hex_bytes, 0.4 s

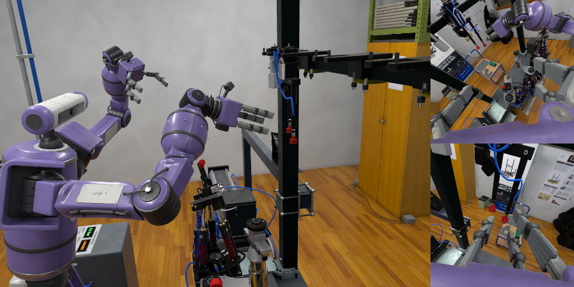R 138 259 1099, 87 36 32, 35 0 -94, 38. L -246 164 1318, 70 54 -46, -63 17 -76, 128. Camera 1718, -2 29 96, 100 6 0

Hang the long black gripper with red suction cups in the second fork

60AABC5407FA5E77FCB4E800800800800800800000
